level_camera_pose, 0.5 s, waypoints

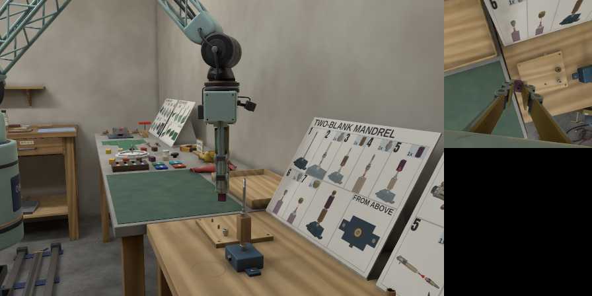R 1 247 996, 0 100 0, -8 0 -100, 21. Camera 346, 0 15 99, 100 0 0
R500562499500600500492500400021

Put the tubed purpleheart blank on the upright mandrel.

R507532461500600500524500403012
